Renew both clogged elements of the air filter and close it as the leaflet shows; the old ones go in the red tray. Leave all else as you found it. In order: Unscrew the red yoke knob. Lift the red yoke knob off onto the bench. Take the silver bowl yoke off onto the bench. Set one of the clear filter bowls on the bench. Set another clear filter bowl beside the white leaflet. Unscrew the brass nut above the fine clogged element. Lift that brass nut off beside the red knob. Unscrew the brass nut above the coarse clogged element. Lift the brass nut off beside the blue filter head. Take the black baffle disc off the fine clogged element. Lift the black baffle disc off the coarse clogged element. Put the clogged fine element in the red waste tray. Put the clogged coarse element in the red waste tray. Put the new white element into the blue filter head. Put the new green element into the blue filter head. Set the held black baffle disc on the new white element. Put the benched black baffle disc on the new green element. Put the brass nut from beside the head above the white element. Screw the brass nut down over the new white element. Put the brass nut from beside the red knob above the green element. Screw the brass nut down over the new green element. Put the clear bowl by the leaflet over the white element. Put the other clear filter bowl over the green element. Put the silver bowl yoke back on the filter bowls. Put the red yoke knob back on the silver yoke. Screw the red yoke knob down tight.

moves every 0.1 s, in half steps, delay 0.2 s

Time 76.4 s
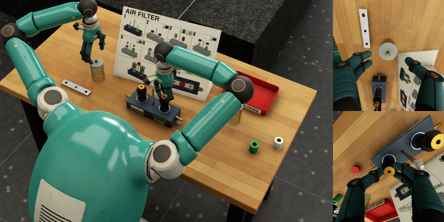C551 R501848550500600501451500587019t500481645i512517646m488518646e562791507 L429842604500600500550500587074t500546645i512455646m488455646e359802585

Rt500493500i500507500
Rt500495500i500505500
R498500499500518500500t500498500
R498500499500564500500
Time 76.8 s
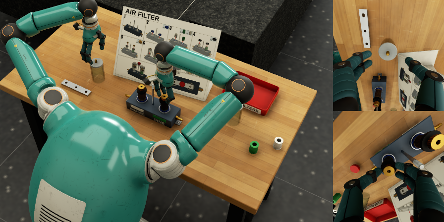C551 R501848551500600501452500587032t500475645i512524646m488523646e562791507 L429842604500600499550500587074t500546645i512455646m488455646e359802585

R498500499500602500500e490474493
R498500499500618500500
R497500501500622500500
R498500499499622502500e488472490
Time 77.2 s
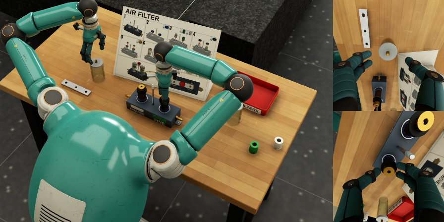C551 R500848551501600500513500599033t500474645i512525646m488524646e560787506 L429842604500600499550500587074t500546645i512455646m488455646e359802585

R500500500499620502500
R500498500500620500500
R499500502500620500500t500506500i500494500m500494500e485470489
R499500502500620500500t500511500i500489500m500489500
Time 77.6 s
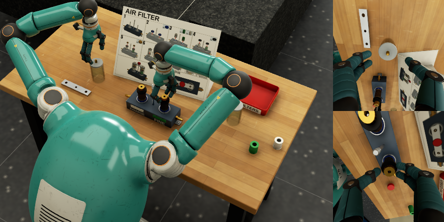C551 R500848551500600500586500552033t500474645i512525646m488524646e558781504 L429842604500600499550500587074t500546645i512455646m488455646e359802585

R499500502500602500500t500507500i500495500m500495500
R499500502500556500500t500512496i500490497m500491497
R500500500500498500500t500524488i500482492m500481492
R501500498500438500500t500535478i500472486m500470485e505510504
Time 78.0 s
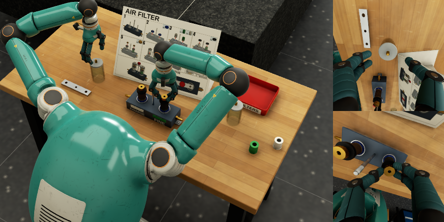C551 R500848551500600500599500486018t500483645i512517646m488518646e555777502 L429842604500600499550500587074t500546645i512455646m488455646e359802585

R501498498500396500500t500533479
R501498498500382500500t500534479m500471486
R503498499500380500500i500475488m500471485e514526509
R503498499500380500500
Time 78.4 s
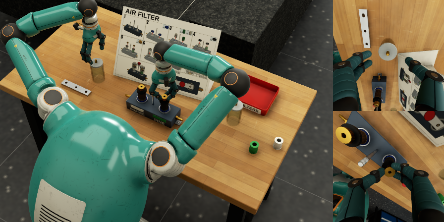C551 R500848551500600500588500547013t500485644i512514645m488516645e557781504 L429842604500600499550500587074t500546645i512455646m488455646e359802585

R503498499502378501500
R504498499500378500500e513526506
R504498501500380500500t500522489i500485494m500481492
R503498503500380500500t500504499i500497499m500497499
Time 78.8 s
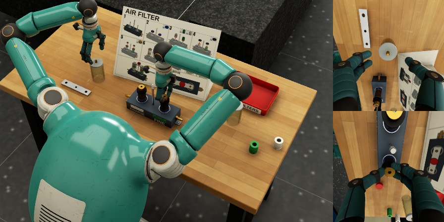C551 R500848550500600500519500598013t500485644i512513645m488516645e560787506 L429842604500600499550500587074t500546645i512455646m488455646e359802585

R503498503500398500500t500499500i500501500m500501500e506518506
R501498503500444500500t500498500i500502500m500503500
R501500503500502500500t500498499i500503500m500504500
R499500502500564500500t500496500i500506500m500505500
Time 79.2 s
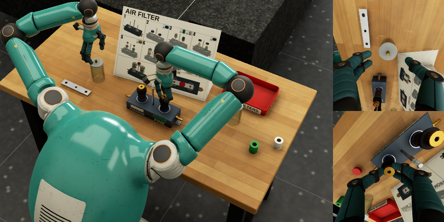C551 R500848550500600500452500588018t500481645i512516645m488517646e561790507 L429842604500600500550500587074t500546645i512455646m488455646e359802585

R498500499500604500500t500494500i500508500m500505500
R496500499500618500500t500494501i500507501m500504501e490472491
R498500499500620500500t500496501i500504501
R498500499500620500500t500499501e488470490
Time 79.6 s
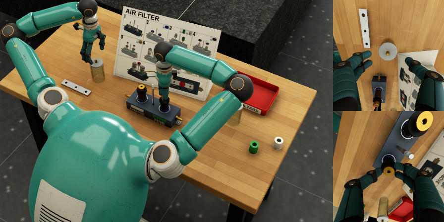C551 R500848551500600500525500597031t500475645i512523646m488523646e560787506 L429842604500600499550500587074t500546645i512455646m488455646e359802585

R497502501500620500500m500501500
R499500502500620500500e487470489
R499500502500620500500t500506500i500494500m500493500
R501498503500620500500t500505500i500497500m500497500
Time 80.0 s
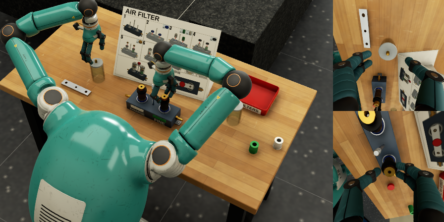C551 R500848551500600500591500542032t500475646i512524646m488524647e557781504 L429842604500600499550500587074t500546645i512455646m488455646e359802585

R499500502500602500500t500514495i500490497m500489497e487476489
R500500500500556500500t500505500i500496500m500495500
R498498499500498500500t500503501i500497501
R500498500500438500500t500505499i500497500m500495499
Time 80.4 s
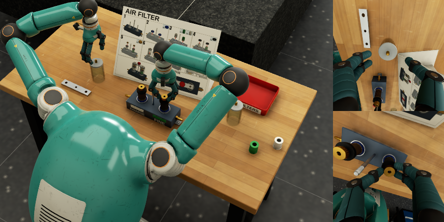C551 R500848551500600499599500486018t500483644i512518645m488518646e555776503 L429842604500600499550500587074t500546645i512455646m488455646e359802585

R501500498500396500500t500521490i500484494m500483493e514524509
R501500498500382500500t500529482i500477489m500476488
R500500500500380500500t500530482i500477489m500476488e514526509
R503500499500378500500t500530481i500478489m500475488
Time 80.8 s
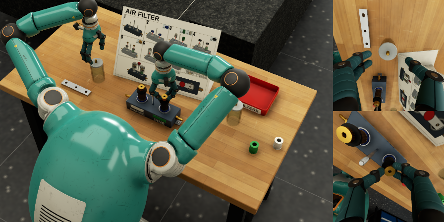C551 R500848551501600500588500547014t500485644i512515645m488516646e557781504 L429842604500600500550500587074t500546645i512455646m488455646e359802585

R502498501500378500500t500531480i500477489m500474487e515526507
R504498501499380502500t500532479m500473486
R503500503499380502500t500520489i500486494m500483493e512528508
R503498503500380500500t500504498i500498499m500497499
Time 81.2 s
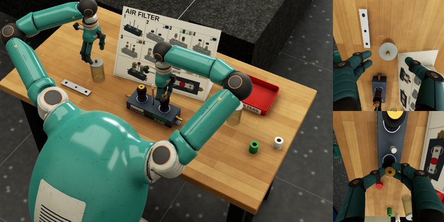C551 R500848550500600500519500598013t500485644i512515645m488516646e560787506 L429842604500600500550500587074t500546645i512455646m488455646e359802585

R503498503500398500500t500499500i500501500m500501500
R501500503500444500500t500498500i500503500m500503500
R499500502500500500500t500498500i500503500m500504500e499494497
R500500500500562500500t500496500i500506500m500506500e494480494
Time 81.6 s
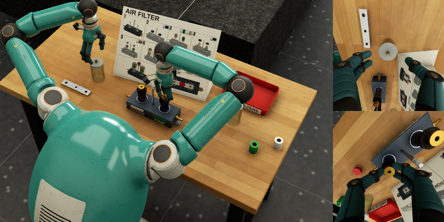C551 R500848550500600500453500588018t500482645i512517645m488517646e562792508 L429842604500600499550500587074t500546645i512455646m488455646e359802585

R498500499500604500500t500494501i500507501
R498500499500618500500t500494501m500504501e490472491
R497500501500620500500i500503501
R499500502500622500500
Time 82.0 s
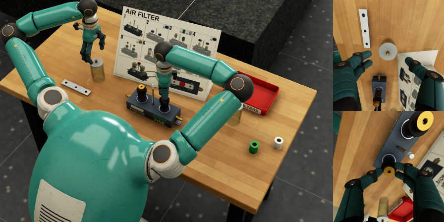C551 R500848550500600500513500599030t500476645i512523646m488523646e560787506 L429842604500600499550500587074t500546645i512455646m488455646e359802585

R499500502500622500500e488472490
R499500502500620500500
R497500501500620500500t500507500i500494500m500493500e485470489
R499502502500620500500t500505500i500497500m500497500
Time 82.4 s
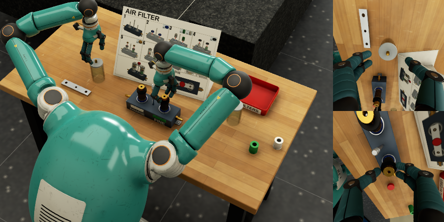C551 R500848551500600500586500551033t500474645i512524646m488524647e558781504 L429842604500600499550500587074t500546645i512455646m488455646e359802585

R499500502500602500500t500514496i500490498m500489497
R500498500500556500500t500504500i500496500m500495500
R500500500500498500500t500503500i500496500m500496500
R501500498500436500500t500503499i500498500m500497499e508510502
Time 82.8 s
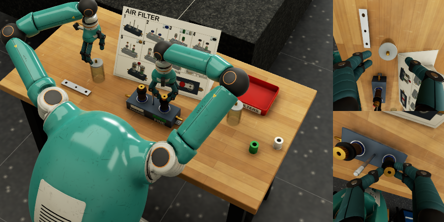C551 R500848551500600499599500485018t500483644i512517646m488518646e555777503 L429842604500600499550500587074t500546645i512455646m488455646e359802585

R501500498500396500500t500519491i500486495m500486494
R501500498500382500500t500528485i500480491m500479490
R503500499500380500500t500529484i500479490m500478490e514526509
R503500499500380500500t500531481i500478489m500475488
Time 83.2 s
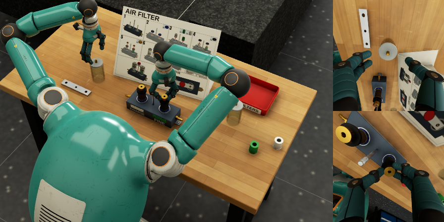C551 R500848551500600500588500547014t500484644i512515645m488516646e558781504 L429842604500600499550500587074t500546645i512455646m488455646e359802585

R504500499500380500500t500533479i500476488m500473487
R504498501500378500500m500473486e513526506
R504498501500378500500t500521489i500485494m500483493
R503498503500380500500t500504499i500497499m500497499
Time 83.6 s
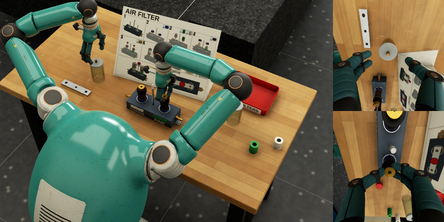C551 R500848550500600500519500598013t500485644i512514645m488516645e560787506 L429842604500600499550500587074t500546645i512455646m488455646e359802585

R503498503500398500500t500499500i500501500m500501500e506520506
R501498503500444500500t500498500i500503500m500503500
R501500503500482500500t500498500i500503500m500504500
Rt500496500i500505500m500505500
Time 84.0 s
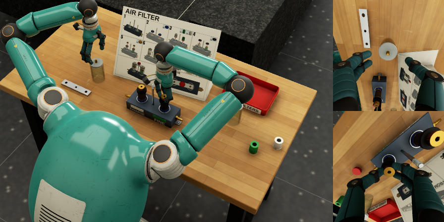C551 R500848550500600500452500588018t500482645i512516645m488517646e562791507 L429842604500600499550500587074t500546645i512455646m488455646e359802585

Rt500494501i500507501m500505501
Rt500494501m500504501
R498500499500520500500t500496501
R498500499500564500500m500502500
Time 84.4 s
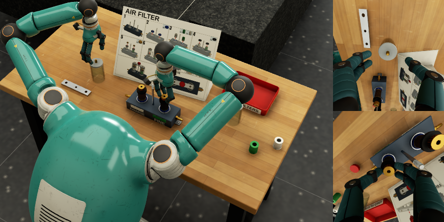C551 R501848551500600500451500587030t500476645i512523646m488523646e562791508 L429842604500600499550500587074t500546645i512455646m488455646e359802585

R499500497500602500500e490472491
R499500497500618500500
R498498499500622500500
R497500501500622500500
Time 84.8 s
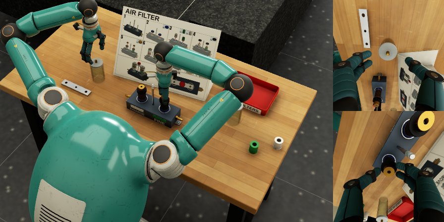C551 R500848550501600500513500599033t500474646i512524646m488524646e560787506 L429842604500600499550500587074t500546645i512455646m488455646e359802585

R497500503500620500500e486470491
R497500501500620500500
R499498502502620501500t500507500i500494500m500494500
R501500503502622501500t500505499i500498500m500497500e485472489
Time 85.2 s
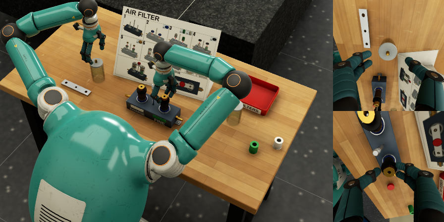C551 R500848551500600499586500552033t500474646i512524646m488525646e557781504 L429842604500600499550500587074t500546645i512455646m488455646e359802585

R501500503500602500500t500514495i500490497m500490497
R499500502500556500500t500505500i500496500m500496500
R498500499500498500500t500500501m500497501
R501500498500438500500t500502500i500499500m500498500
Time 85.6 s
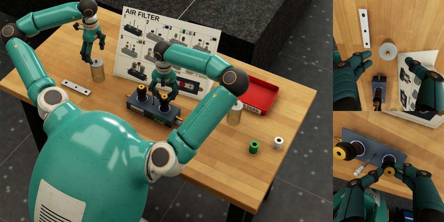C551 R500848551500600500599500486018t500483644i512517645m488519645e555777503 L429842604500600499550500587074t500546645i512455646m488455646e359802585

R501500498500396500500t500518491i500487495m500486494e512522508
R502500501500380500500t500531481i500476489m500476488
R500500500500380500500t500534478i500474487m500473486
R503498499500380500500t500534479i500474488m500473487e512526508
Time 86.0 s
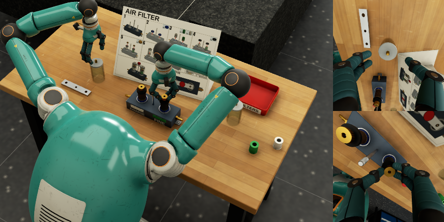C551 R500848551500600500588500547014t500484644i512515645m488516645e557781504 L429842604500600500550500587074t500546645i512455646m488455646e359802585

R504498499500380500500i500477489m500472487
R504498501500380500500
R504498501500380500500t500522489i500486494m500483493e510524507
R504498501500378500500t500504498i500497499m500497499
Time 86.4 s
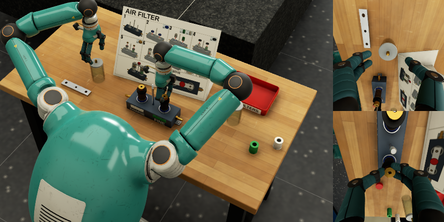C551 R500848550500600500508500600013t500485643i512513644m488516645e560787506 L429842603500600500550500587074t500546645i512455646m488455646e359802585

R503498503500398500500t500499500i500501500m500501500
R503498503500444500500t500498500i500502500m500503500
R503498503500502500500t500498500i500503500m500504500
R502500501500564500500t500498500i500503500m500504500e494480492
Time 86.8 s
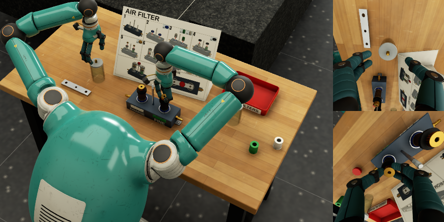C551 R500848550500600500453500588019t500481644i512516645m488518645e562792508 L429842604500600499550500587074t500546645i512455646m488455646e359802585

R500500500500604500500i500503500m500502500
R498498499500618500500
R497500501500620500500e488472492
R497500501500620500500t500498500i500503500m500501500
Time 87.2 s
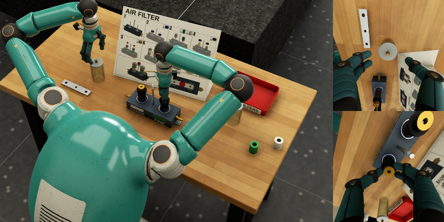C551 R500848551500600500514500599023t500480644i512519645m488521645e560787506 L429842604500600499550500587074t500546645i512455646m488455646e359802585

R497500501500620500500t500497501i500503501m500502501
R498500499500620500500t500497501i500503501e487470489
R500500500500620500500t500503501i500496501m500495501
R499498502500620500500t500503501i500492501m500491501
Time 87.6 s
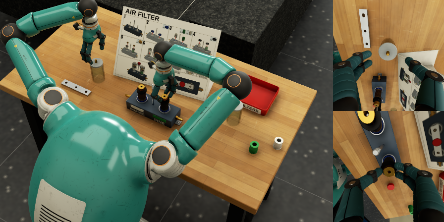C551 R500848551500600500586500552028t500477645i512521646m488522646e558781504 L430842604500600499550500587074t500546645i512455646m488455646e359802585

R499500502500602500500t500504500i500496500m500495500e486476491
R499500502500556500500t500505500i500495500m500495500
R498500499500498500500t500505500i500501500m500500499
R498500499500438500500t500503499i500497499m500496499
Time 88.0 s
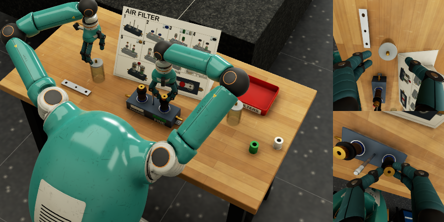C551 R500848551500600499599500486019t500481645i512517647m488517647e555777502 L430842604500600499550500587074t500546645i512455646m488455646e359802585

R501502498500398500500t500516493i500486494m500485494e514524509
R501502498500382500500t500526485i500475489m500475489
R501500498500378500500t500528484i500475489m500475488
R501500498500378500500i500477490m500475489e512526508
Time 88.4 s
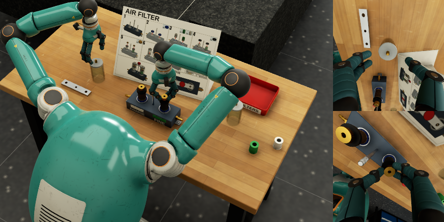C551 R500848551500600500588500547014t500484645i512515646m488516646e557781504 L429842604500600500550500587074t500546645i512455646m488455646e359802585

R503498499500380500500i500479490
R502498501500380500500t500527485i500479491
R502498501500380500500t500517492i500487495m500485494e510524507
R502498501500378500500t500503499i500498499m500497499
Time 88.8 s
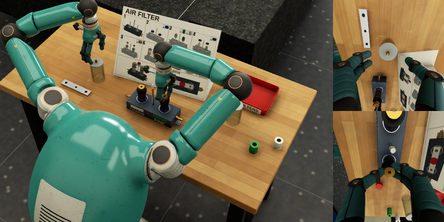C551 R500848550501600500519500598013t500484644i512514646m488515646e560787506 L429842604500600499550500587074t500546645i512455646m488455646e359802585

R502498501500398500500t500499500i500501500m500501500
R502500501500444500500t500498500i500502500m500503500
R502500501500502500500t500498500i500503500m500504500
R500500500498562499500t500495500i500507500m500507500e493482496
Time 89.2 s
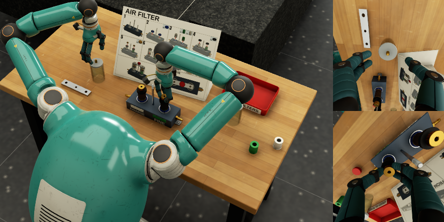C551 R500848550500600501452499588018t500481645i512516646m488517647e562792508 L429842604500600499550500587074t500546645i512455646m488455646e359802585

R498500499498604499500t500493500i500509500m500507500
R497500501500618500500t500495500m500505500e488468490
R497500501502620501500i500503500m500502500
R497498501502622501500
